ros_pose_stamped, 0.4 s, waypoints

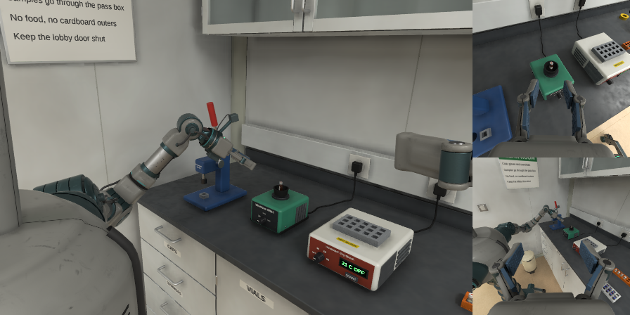R 375 -201 506, 1 99 -11, 100 -1 2, 96. L 507 543 230, 82 -3 -57, -4 -100 0, 45. Base. Camera 133 -375 573, 33 89 -31, 94 -34 1
right_pose: {position: {x: 0.3748, y: -0.2012, z: 0.5064}, orientation: {x: -0.525, y: -0.530, z: -0.480, w: 0.461}}
right_gripper: {position: 0.0960}
left_pose: {position: {x: 0.5075, y: 0.5433, z: 0.2300}, orientation: {x: 0.886, y: -0.015, z: 0.464, w: 0.010}}
left_gripper: {position: 0.0452}
base: {forward: 0.0000, left: 0.0000, turn_left: 0.000}

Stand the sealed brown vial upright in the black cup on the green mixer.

finished: true
